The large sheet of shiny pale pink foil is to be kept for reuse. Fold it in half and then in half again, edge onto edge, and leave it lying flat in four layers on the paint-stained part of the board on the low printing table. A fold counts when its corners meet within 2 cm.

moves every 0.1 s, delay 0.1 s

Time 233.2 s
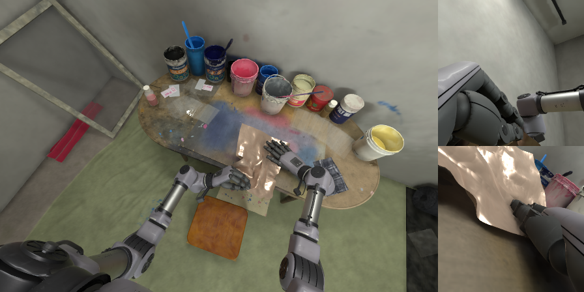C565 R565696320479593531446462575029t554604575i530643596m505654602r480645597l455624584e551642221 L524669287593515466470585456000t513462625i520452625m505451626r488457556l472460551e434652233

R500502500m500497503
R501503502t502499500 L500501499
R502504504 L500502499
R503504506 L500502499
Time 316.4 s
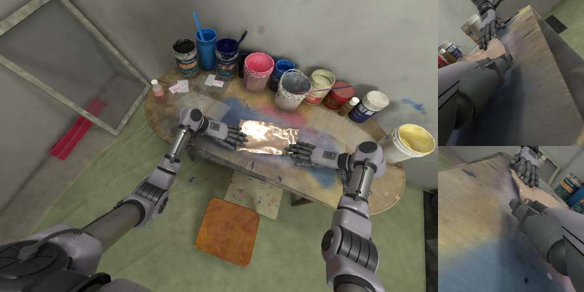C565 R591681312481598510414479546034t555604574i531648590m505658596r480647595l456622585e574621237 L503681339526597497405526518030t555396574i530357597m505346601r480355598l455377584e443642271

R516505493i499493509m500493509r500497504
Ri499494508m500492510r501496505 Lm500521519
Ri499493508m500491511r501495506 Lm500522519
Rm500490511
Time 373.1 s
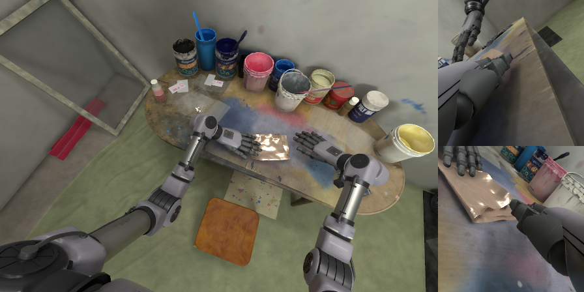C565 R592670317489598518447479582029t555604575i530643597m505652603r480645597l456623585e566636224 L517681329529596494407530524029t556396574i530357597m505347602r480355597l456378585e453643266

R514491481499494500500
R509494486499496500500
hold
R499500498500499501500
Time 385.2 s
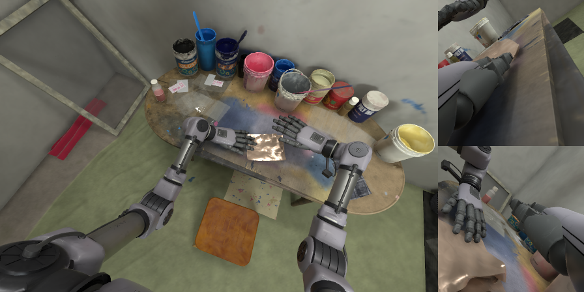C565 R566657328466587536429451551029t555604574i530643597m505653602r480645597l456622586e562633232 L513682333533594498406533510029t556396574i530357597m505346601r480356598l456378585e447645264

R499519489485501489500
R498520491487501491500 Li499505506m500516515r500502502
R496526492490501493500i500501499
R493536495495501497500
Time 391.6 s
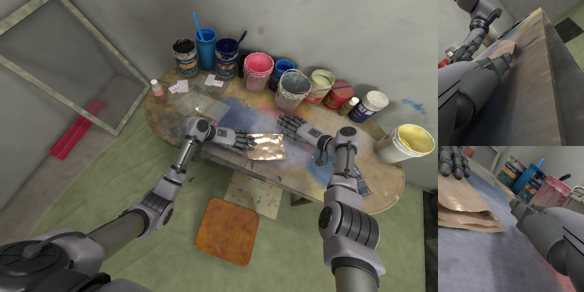C565 R579676343475592530440461570030t556604574i530643597m505654602r480644598l456622585e569610250 L513682333533594497406533510029t556396574i530357597m505346601r480355597l456378585e447645264

R489494479497496497500 Lm500523519
R489493477496495497500
R484493466495492496500 Lm500523520
R480499457494490495500 Lm500523520
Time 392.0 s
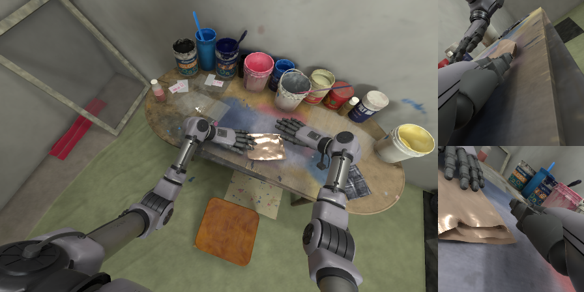C565 R575673336477594525435466568030t556604574i530643597m505654602r480644598l456622585e563624241 L513682333533594497406533509030t556396574i530357597m505346601r480355597l456378585e447645264

R480516461496491496500
R484530471497493498500 Li499503504m500524520
R492532485 Li499503504
R497525494
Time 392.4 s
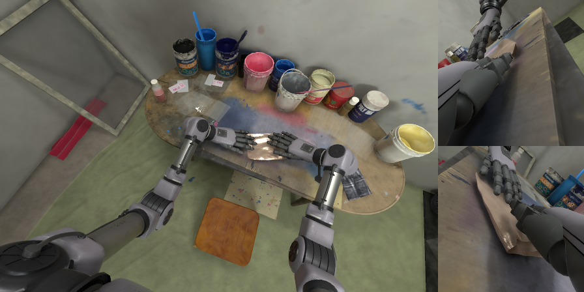C565 R568678320480597517425474561030t556604574i530643597m505654602r480644598l456622585e557635231 L513682333533594497406533509030t556396574i530357597m505346601r480355597l456378585e447645264

R499515497m500498502
Rm500496505
Rt500500501i500496504m500495507 Li499503503
Ri499496505m500494508r500496504
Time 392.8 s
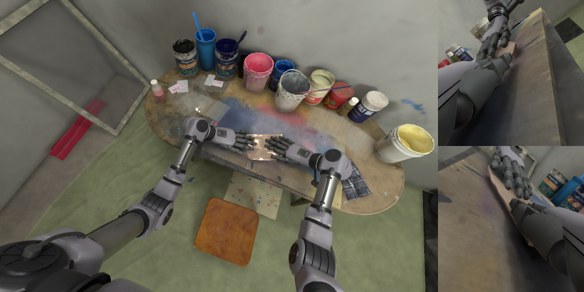C565 R567683320478596519425471560033t556604574i531646593m505657597r480647594l456622585e557635230 L513683333534594498406534510029t556396574i530357597m505346602r480355597l456378585e447645264

Ri499495506m500493509r501496505 Li499503503m500524520
Ri499494506m500492509r501495506 Li499503503
Ri499494507m500491509 L494511497i499503503
Ri499493507m500491509r501495506 L488510498i499503503
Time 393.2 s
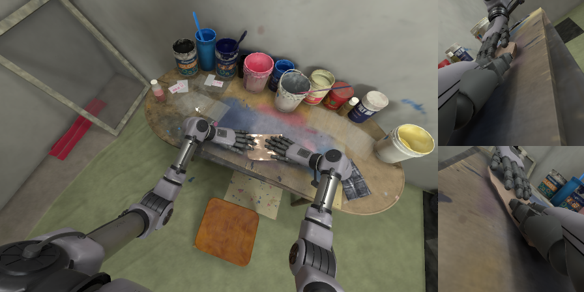C565 R567683320477595519425470559032t556604575i531646594m505657598r480647595l456622585e557635230 L513682333534594498406534510029t556396574i530357597m505346602r480355597l456378585e447645264

Rm500491510r501495506 L481508500499498507500
R500509495496500497500i499493507m500490510 L475507501499497507500
R499509495t499501500i499493508m500490511r501494506 L471506501499497506500
Rm500489511r501494506 L472503501499496506500i499502503m500525520
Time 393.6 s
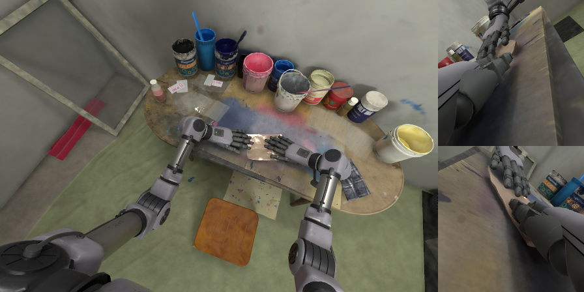C565 R567683320477595520425470559031t556604575i530645594m505656598r480646596l456622585e557635230 L509682334532595498406532508029t556396574i530357597m505346602r480355597l456378585e443645264

Rt500500499i499493508m500489512r501494506 L475500501499495506500i499502503
Rt501500500i499493508 L480495500499493505500i500499500
Rt500501500i499493508m500489512r501495506 L484490499499490505500i500498498m500521516
Ri499493508m500489512 L488487500499488505500i500498497m500517512
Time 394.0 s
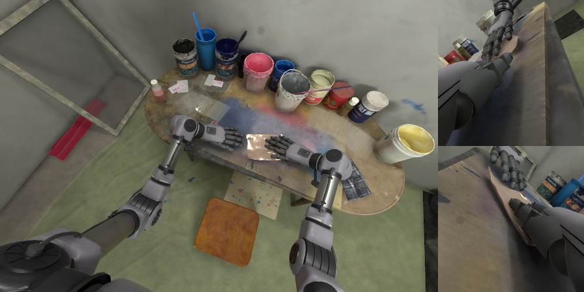C565 R567682320477595520425469559030t556604574i530644596m505655600r480645597l456622585e557635230 L501680335530595500405530503024t556396574i530359600m505355610r480355597l456378585e437646263

L491487501499486504500m500509507
Rt495502500m500488512 L495488502500484502500i500501500m500503502
Rt494502501i499493508m500488512 L498489501500483500500i500497496m500496498
Rt498501500m500488512 L500490502500483500500m500485488
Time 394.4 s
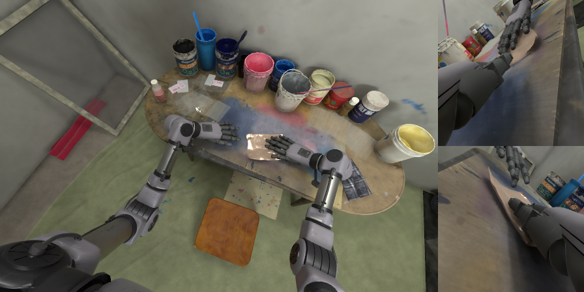C565 R567682320476595520425469559030t556604574i530643597m505654601r480644598l456622585e558635230 L497674337527596504405527484017t556396574i530360601m505368620r480355597l456378585e435648258

Rm500488512 L501492502500485500500m500483485
Ri499493507 L501495500501491500500m500485486
R500511495t501499500 Lm500492492
Rt501499500m500487512 L498501498500499500500i500501500m500496496
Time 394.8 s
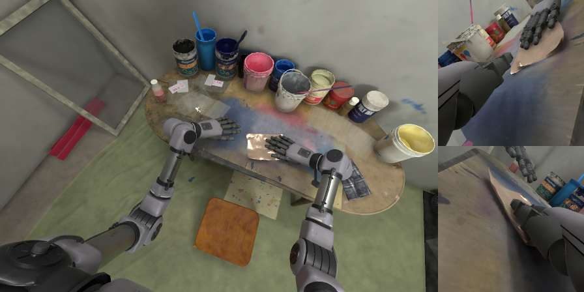C565 R567682320476595520426469559029t554605574i530643597m505654601r480644598l456622585e558635230 L498670338526596510410528465026t556396574i530359601m505351606r480355597l456378585e438649253

Li500497496
Ri499493507m500487513
Rt501500500r501496504
hold
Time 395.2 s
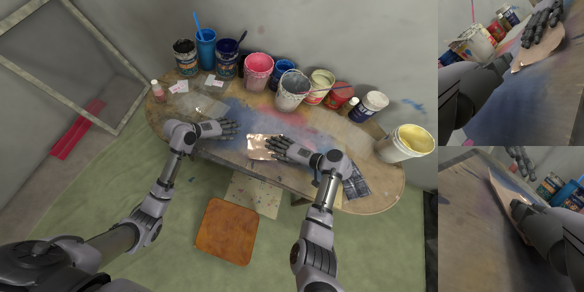C565 R567682320476595520426468559029t555604574i530643597m505654601r480644598l456622585e558635230 L497670338526596510411528464028t556396574i530360601m505347602r480355597l456378585e438650252

Rr500497503 L500501497
L500502496i500501500
Li500497496
hold
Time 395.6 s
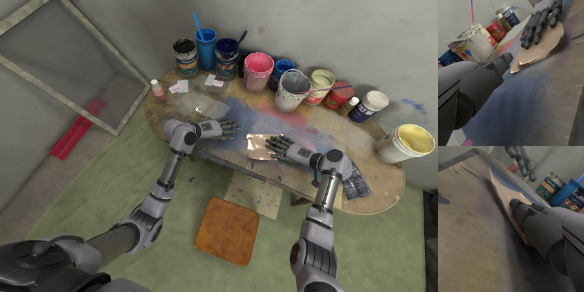C565 R567682320476595520426468559029t556604574i530643597m505654601r480644598l456622585e558635230 L498671338526596510411528464028t556396574i530360601m505347602r480355597l456378585e438650252

Rm500486513
L499500498
L503501502500504501500i500501500
Rr500498503 L510503509499511502500i500497497
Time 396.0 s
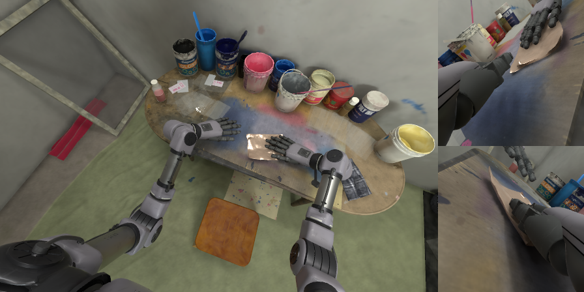C565 R567682320476595520426468559029t556604574i530643597m505654601r480644598l456622585e558635230 L498671338526596510411528464028t556396574i530359600m505347602r480355597l456378585e438650252

L516504514499516503500
Rm500486514r500498502 L517504515499518503500
L515509513499518503500i500500499
L511517512499517503500i500500499
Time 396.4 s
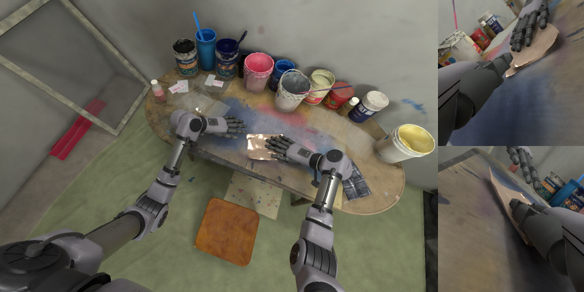C565 R567682320476595520426468559029t555604574i530643597m505654601r480644598l456622585e558635230 L503672343524597505404524483029t556396574i530358599m505347602r480355597l456378585e444645264

Rm500485514 L507523509500513503500
L503524504i500497496
L500519499500501500500
Rm500485514 L498513497i500499498
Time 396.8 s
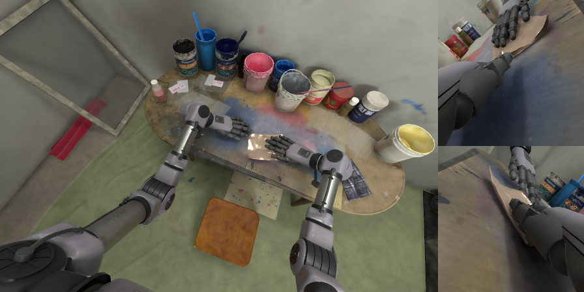C565 R567682320476595520425468559029t555604574i530643597m505654601r480644598l456622585e558635230 L507680348521598500402521501029t556396574i530358598m505346601r480355597l456378585e449640274

Rr500499501 Lr500500499
Li500504504m500503504
Ri499494506 Li500504504m500504505r500501501
R500504494 Lr500501502
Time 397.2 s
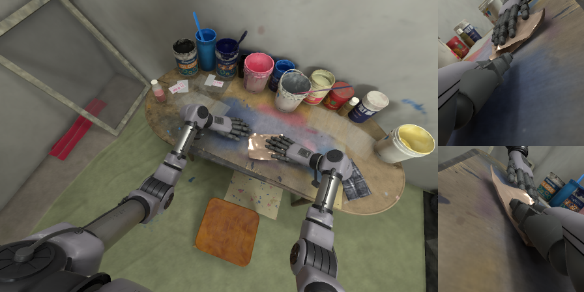C565 R567682320476595520426468559029t555604574i530643597m505654601r480644598l456622585e558635230 L507681348524597500403524501032t556396574i531355595m505344599r480354596l456378585e448640274

R500492494 Li499504503m500504505
R497483495495499495500m500485513 Li500502501m500505505
R491478497496496496500i500500501m500489509r500501499 Li499505503m500505506r500501500
R483481498497492497500i501505496m500496503 Li500502500r500500499
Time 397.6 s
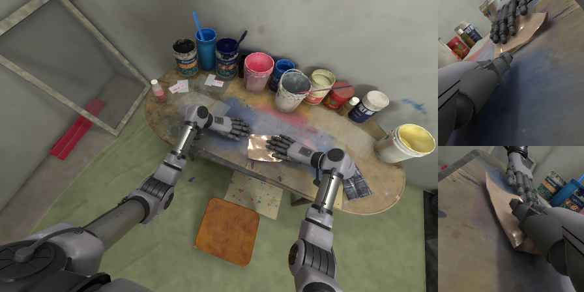C565 R567678319478596518425472559022t555604574i530637603m505644611r480643599l456622585e557636230 L507681348525597500403525501031t556396574i530355595m505345600r480354597l456378585e448640274

R475489499498489497500i501505495m500506496 Li500502499m500506507r500501501
R474502499498490497500i500503496m500509492r500501499 Lr500502502
R481517498498493499500i500502497m500510491 Li500503502
R490524498499496500500i500503497m500509491 Li500503503m500508509r500503504
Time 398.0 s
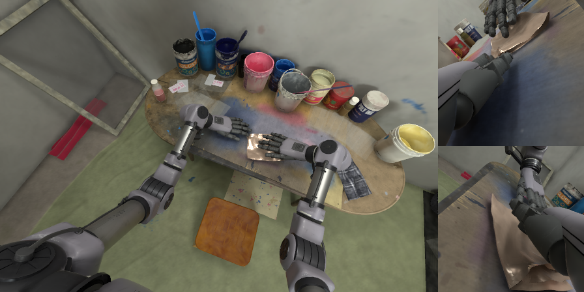C565 R558674319480597512416477550024t556604574i530641600m505645611r480644598l456622585e550635234 L507681348524597500403524501031t556396574i531356593m505344598r480354595l456378585e448640274

R496524498 Lr500502503
R499517499i500503497 Li500503505m500509510r500503503
Ri500501498 Li500502504m500509510r500503503
R499508497m500496505r500498502 Li500503505m500510510r500503503
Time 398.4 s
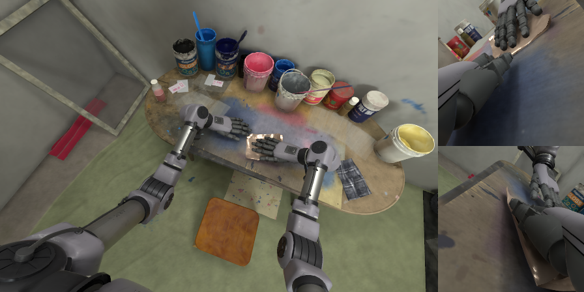C565 R555681319479597512415475546032t556604574i531645595m505657598r480646596l456622585e550634235 L507681348524597501403524501030t556396574i530357594m505345600r480355597l456378585e447640274

Rm500495506r500497503 Li499504506m500510510r500503504
R499506497m500494507 Li499504507
Ri500499500m500494507r500497504 L497507496i499504505m500509510
Rt500500501i500499500m500493508 Lr500502502
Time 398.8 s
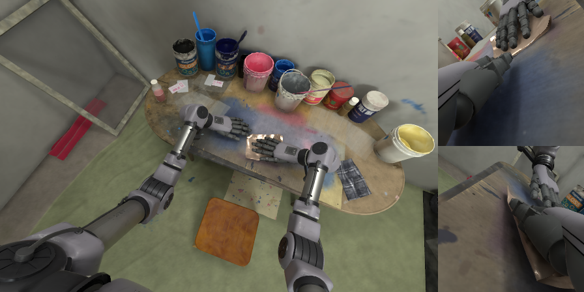C565 R555682319477597513415474546032t556604574i531645595m505657598r480646595l456622585e550635234 L507681348525597501403525501030t556396574i530356596m505346601r480356598l456378585e447640274

Ri500499500m500493508r500497504 Li499507507m500509510
Ri500499499m500492509 Li500503503m500509509r500501501
Rt501500500i500500498m500492509r500496504
Rt500500499i500501496m500491509 Li500502501
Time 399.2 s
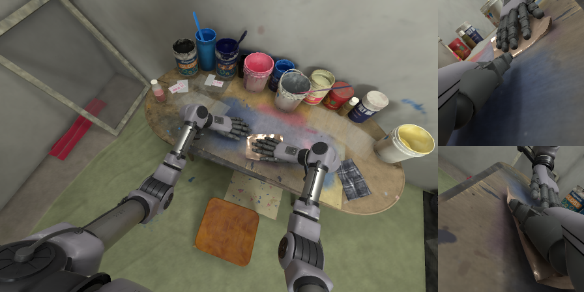C565 R555682319477596513415474546031t556604575i530645595m505656599r480646596l456622585e550635234 L508681348526597500403526501029t556396574i530358598m505347603r480357599l456378585e447640274

Rt499500500i500502495m500491510 Lm500508508r500499500
Rt499500500m500490510r500496505 Li500502501
Ri500499502m500490511 Li500502501m500508508
Rm500489512 Li500502501r500500499
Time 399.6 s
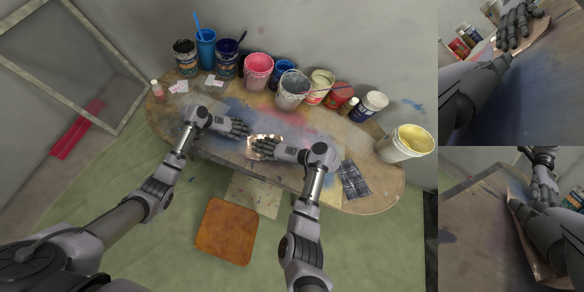C565 R555682319477596513415474546033t556603574i531646591m505656599r480646596l456622585e550635234 L508681348525597500403525501029t556396574i530357598m505347602r480356598l456378585e447640274

Rm500489512 Li500502500r500499498
Rt501500500i500498503m500488513 Lm500508508r500499499
Rt500500499r501495505 Li500503500
Rt500501500m500487513 Lr500501501
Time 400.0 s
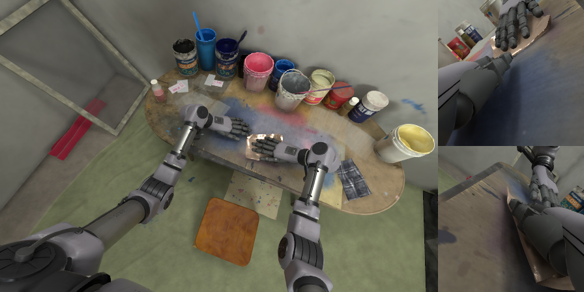C565 R555681319477596514415473546031t556604574i530644595m505655599r480645597l456622585e550635234 L507681348525597500403525501030t556396574i530357596m505346601r480354597l456378585e447640274

Rm500487513 Li499504504m500510510
R500507497i500499502m500487513 Li499503504r500502502
R501507499496505496500m500487514 Lr500501501
R502507501496510496500i500498502m500486514
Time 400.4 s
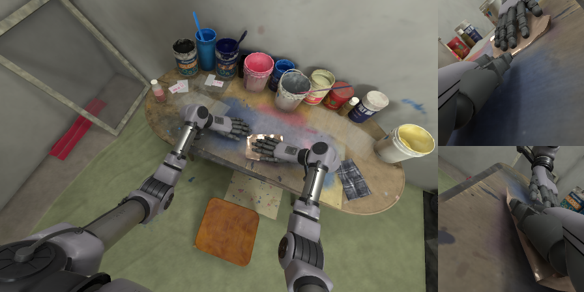C565 R555681319477596514415473546030t556604574i530644596m505655600r480644598l456622585e550635234 L508681348525597501403525501030t556396574i530357596m505346601r480355597l456378585e448640274

R503508502496512497500i500499500 Lm500510510
R503508502496511497500 Lm500511511
Ri500499501 Li499503504
R501508498496504496500m500486514r500497503 Li499504505
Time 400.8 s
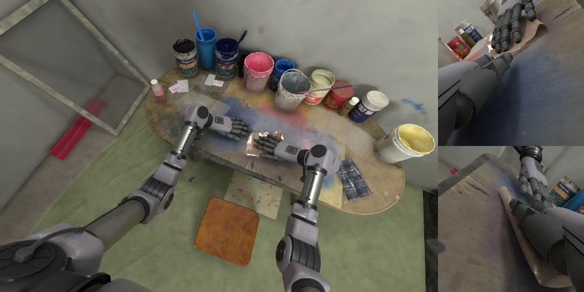C565 R556681321478596517422473556030t555604574i530643596m505654601r480644598l456622585e549636232 L508681348525597500403525501030t556396574i530357596m505346601r480355597l456378585e448640274

R501508498i500500501r500498503 Li499503505
Rm500485514 Li499504505m500511512r500501501
Rt500500501
Li499503505
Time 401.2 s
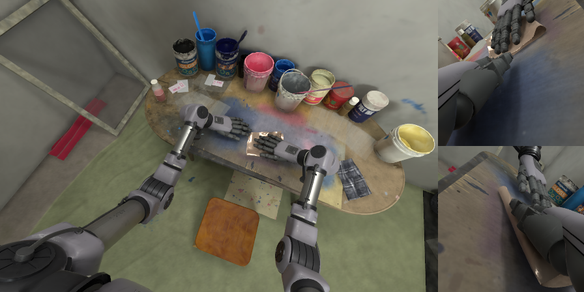C565 R556681322479596517422473556030t555604574i530644597m505654601r480644598l456622585e548637232 L508681348525597500403525501030t556396574i530357597m505346601r480355597l456378585e447640274

Ri500499500r500498502 Li499504505m500511511
Rm500484514 Li499503504
Rt501500500
Rr500499501 Lm500510510
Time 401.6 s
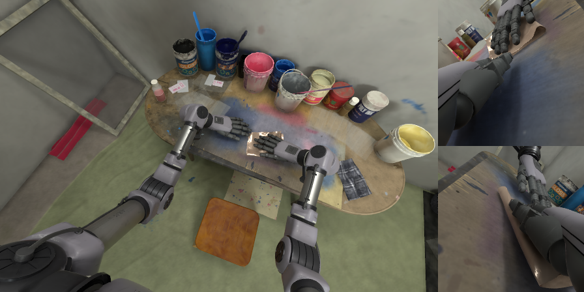C565 R556681322479596517422473556030t555604575i530643597m505654601r480644599l456622585e548637232 L508681348525597500403525501030t556396574i530357597m505346602r480356598l456378585e447640274

Rt502499499m500484515 Li500502503m500511510
Rt499501500
Rt501500500r500499501 Li500502502
Ri500500501 Li499503503r500499500
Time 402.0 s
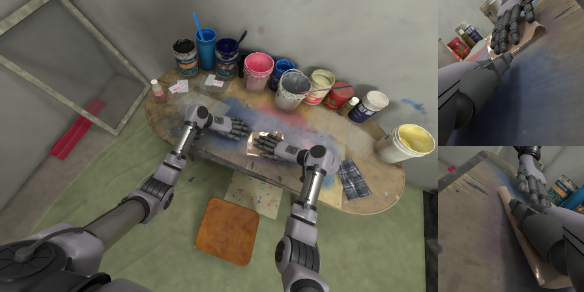C565 R556681322479596517422473557030t556604574i530643596m505654601r480644598l456622585e548637232 L507681348525597500403525501030t556396574i530356597m505346601r480356598l456378585e447640274

Rm500483516r500499501 Lm500512512
Rt501500500 L497501496i499504504
Rt500500499i500499501r500499501 L497487496
Rt501500500m500483517 L495478492499501504500r500500499
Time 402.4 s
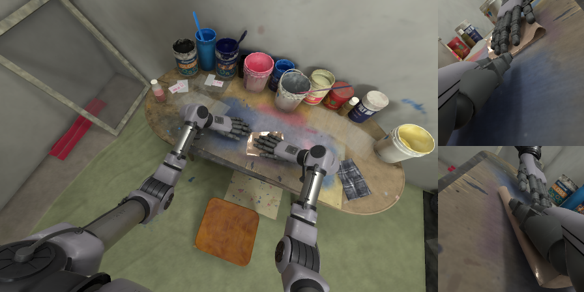C565 R556681322479596517422473557030t556604574i530644597m505654601r480644598l456622585e548637232 L507680348524597500403524501028t556396574i530358599m505348604r480355597l456378585e448640274

Rm500482517 L491475484500503501500i500499499m500508507r500501500
L490481476500505499500i500497497m500494495
Rt499500500i500499501r500499500 L493491468499505498500m500491492
L499500464499504498500m500491491
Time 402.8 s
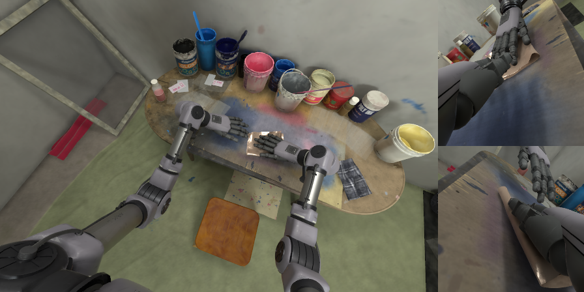C565 R556681322479596517422473557030t557604574i530643597m505654601r480644598l456622585e548637232 L504671341524597499403524506025t556396574i530358598m505354610r480356597l456378585e445642271

Rt499500500 L507507464499503498500m500495494
Rm500482516r500501500 L510515469
L508525480m500498498
Rm500481517r500501500 L504529489
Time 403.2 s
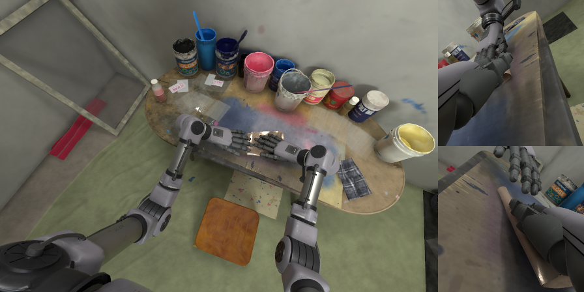C565 R556681322479596517423473557030t556604574i530643597m505654601r480644598l456622585e548637232 L507675327526597498404526509029t556396574i530357597m505347602r480356597l456378585e445647260

L500526495
L499518498
L498513498
Rm500481517 Li499504505m500505506r500502504
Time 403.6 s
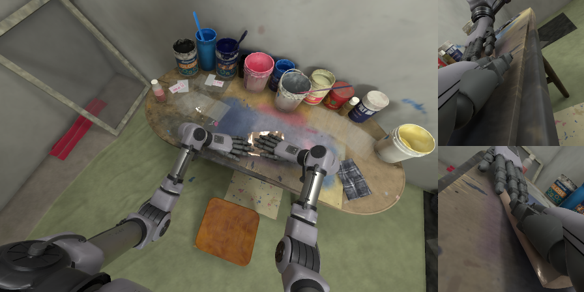C565 R556681322479596517423473557030t556604574i530643597m505654601r480645598l456622585e549637232 L508683326529596498405529509033t556396574i531353592m505342596r480353594l456378585e445648256

Li499506507m500507508r500503505
Ri500501500m500480517 Lm500508509r501505506
Li499507508m500509510r500504504
R501503496 Li499507509m500509511r500504504
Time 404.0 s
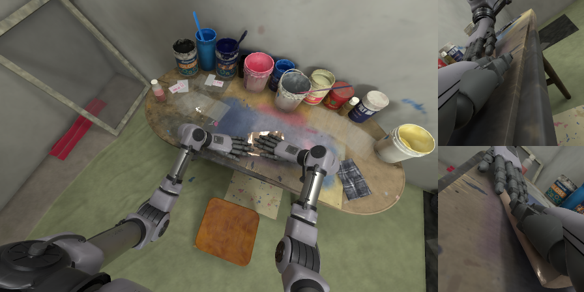C565 R556681322479596518423472557030t556604574i530644597m505654601r480645598l456622585e548637232 L508683325530595498405530509033t556396574i531354593m505343597r480353595l456378585e444648256

R501493496 Li499508509m500509511r501506506
R501483496i500500499 Li499508509m500510512r501506507
R501477496m500485512 Li499509509m500511512r501506507
R504478494498500498500i500499500m500494505 Li499509509m500511512r501506507
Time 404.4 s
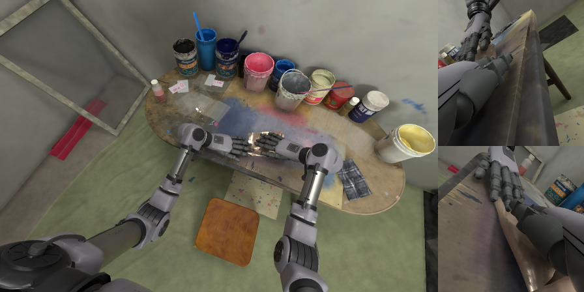C565 R556676321481597515422475558022t556604574i530643597m505639615r480645598l456622585e548637232 L508682325531595498405531510032t556396574i530355595m505344599r480354596l456378585e444648256

R509483489499497500500m500504498 Li499508509m500511512
R514490484499495501500i500500501m500512491 Lm500511512
R516496483500495501500m500512490 Lm500512512r501505506
R513500486500496501500m500509492 Li499508508m500512512
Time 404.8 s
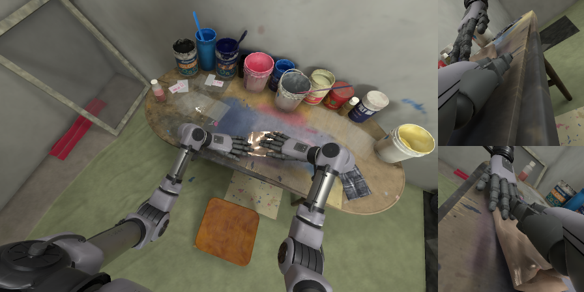C565 R560669317480597513420476555025t556604574i530643597m505643612r480645598l456622585e550637231 L508682326531595498405531509030t556396574i530356597m505345600r480355597l456378585e444648256

R507501491m500508492 Lm500512512
R501501496500499500500i500500499 Lm500512512
L496510498m500512512
Ri500500499
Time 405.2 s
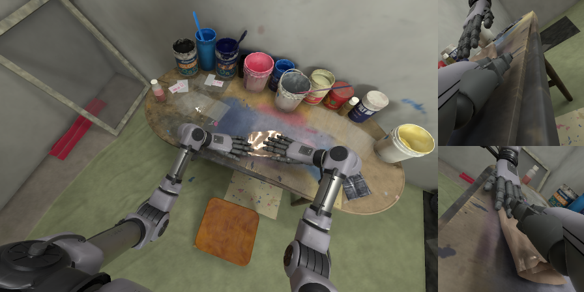C565 R563669314479597513418475552029t556604574i530643597m505653603r480645598l456622585e554637229 L508682325532595498406532509030t556396574i530357597m505346601r480356598l456378585e444648256

hold
Lm500513512
hold
Lm500513513r501504504
hold
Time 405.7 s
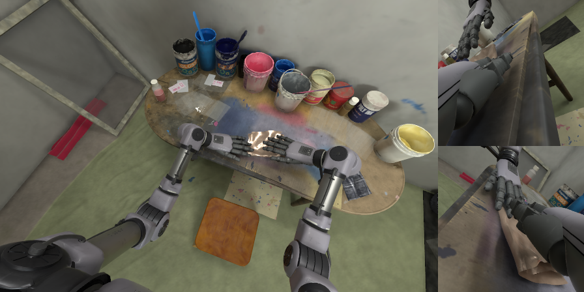C565 R563669314480597513418476552029t556604574i530643596m505653602r480645598l456622585e554637229 L508682326532595498406532509029t556396574i530357597m505346601r480356598l456378585e444648256

Li499506507
hold
Lm500514513r500503503
hold
